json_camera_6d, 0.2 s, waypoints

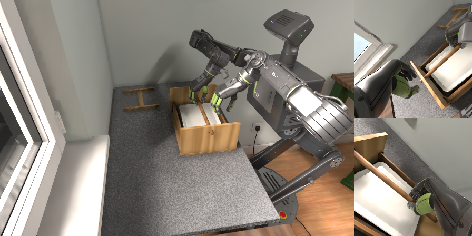R 107 -78 1177, 6 79 61, -96 21 -17, 10, tips 15 34 124, 21 60 125, 4 59 125, -12 57 121, -28 57 109. L 179 -37 945, 1 81 59, 100 1 -2, 21, tips 15 -29 125, 21 -65 125, 4 -64 125, -12 -65 121, -27 -67 109. Base. Camera 763, -1 -81 -59
{"right": {"position": [0.107, -0.078, 1.177], "rotation": [0.259, 0.581, -0.771, -0.964, 0.208, -0.166], "gripper": 0.010, "thumb": [0.015, 0.034, 0.124], "index": [0.021, 0.060, 0.125], "middle": [0.004, 0.059, 0.125], "ring": [-0.012, 0.057, 0.121], "little": [-0.028, 0.057, 0.109]}, "left": {"position": [0.179, -0.037, 0.945], "rotation": [0.026, -0.585, 0.811, 1.000, 0.010, -0.024], "gripper": 0.021, "thumb": [0.015, -0.029, 0.125], "index": [0.021, -0.065, 0.125], "middle": [0.004, -0.064, 0.125], "ring": [-0.012, -0.065, 0.121], "little": [-0.027, -0.067, 0.109]}, "base": [0.000, 0.000, 0.000]}

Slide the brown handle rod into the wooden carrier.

{"right": {"position": [0.106, -0.080, 1.176], "rotation": [0.260, 0.581, -0.771, -0.963, 0.209, -0.168], "gripper": 0.000, "thumb": [0.015, 0.039, 0.122], "index": [0.021, 0.056, 0.124], "middle": [0.004, 0.057, 0.124], "ring": [-0.012, 0.055, 0.120], "little": [-0.028, 0.057, 0.109]}, "left": {"position": [0.179, -0.037, 0.945], "rotation": [0.026, -0.584, 0.811, 1.000, 0.010, -0.025], "gripper": 0.021, "thumb": [0.015, -0.029, 0.125], "index": [0.021, -0.065, 0.125], "middle": [0.004, -0.065, 0.125], "ring": [-0.012, -0.065, 0.121], "little": [-0.027, -0.067, 0.109]}, "base": [0.000, 0.000, 0.000]}
